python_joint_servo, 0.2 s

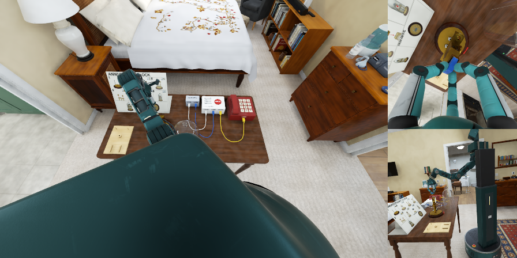R joints -97 53 63 -16 -79 -156, 38 608 274, 0 0 -100, -32 -95 0, 12, tips 0 -18 153, 11 6 151, -11 6 152. Torso joints 746. Base. Head 64 60. Camera 59 60 844, 22 45 -87, 90 -44 0
arm.servo_j([-1.689, 0.926, 1.091, -0.285, -1.379, -2.729])
arm.gripper.move(0.012)
arm.move_thumb(0.000, -0.018, 0.153)
arm.move_index(0.011, 0.006, 0.151)
arm.move_middle(-0.011, 0.006, 0.152)
torso.move(0.746)
base.move(0.000, 0.000, 0.000)
head.move(1.118, 1.048)

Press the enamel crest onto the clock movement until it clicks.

arm.servo_j([-1.689, 0.930, 1.074, -0.277, -1.373, -2.745])
arm.gripper.move(0.000)
arm.move_thumb(0.000, -0.001, 0.145)
arm.move_index(0.009, 0.001, 0.149)
arm.move_middle(-0.003, -0.006, 0.145)
